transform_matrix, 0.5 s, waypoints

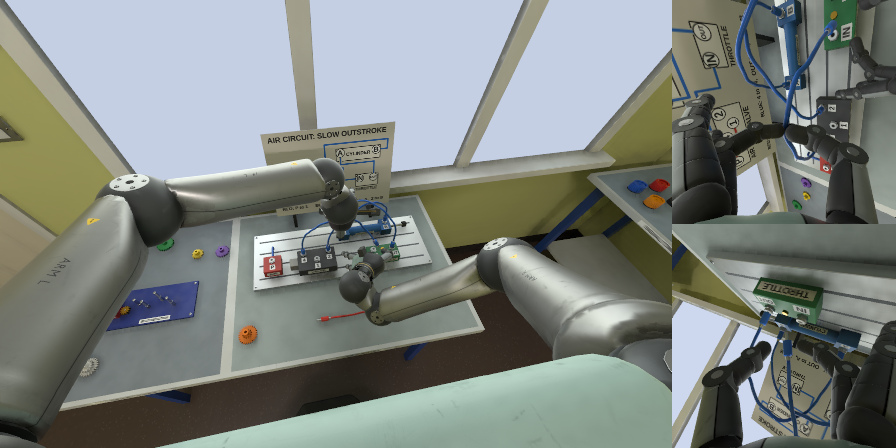R 553 -221 118, 67 -48 -56, 23 86 -46, 29, tips 0 -24 145, 23 103 129, 0 23 146, -23 102 129. L 618 -121 241, 54 -14 -83, -80 22 -56, 0, tips 0 11 129, 23 -82 143, 0 -7 131, -23 -82 143. Base. Camera 130 -15 845, 61 -11 -79, -18 -98 0
right matrix: -0.706 0.225 0.672 0.553 -0.183 0.858 -0.480 -0.221 -0.685 -0.461 -0.564 0.118; gripper: 0.029; thumb: 0.000 -0.024 0.145; index: 0.023 0.103 0.129; middle: 0.000 0.023 0.146; ring: -0.023 0.102 0.129
left matrix: -0.258 -0.802 0.539 0.618 -0.966 0.216 -0.141 -0.121 -0.003 -0.557 -0.830 0.241; gripper: 0.000; thumb: 0.000 0.011 0.129; index: 0.023 -0.082 0.143; middle: 0.000 -0.007 0.131; ring: -0.023 -0.082 0.143
base: 0.000 0.000 0.000

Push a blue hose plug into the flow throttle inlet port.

right matrix: -0.693 0.213 0.689 0.594 -0.192 0.866 -0.461 -0.227 -0.695 -0.452 -0.559 0.114; gripper: 0.030; thumb: 0.000 -0.024 0.144; index: 0.023 0.102 0.129; ring: -0.023 0.102 0.130
left matrix: -0.258 -0.802 0.539 0.618 -0.966 0.216 -0.142 -0.122 -0.003 -0.557 -0.830 0.241; thumb: 0.000 0.008 0.127; middle: 0.000 -0.002 0.127
base: 0.000 0.000 0.001
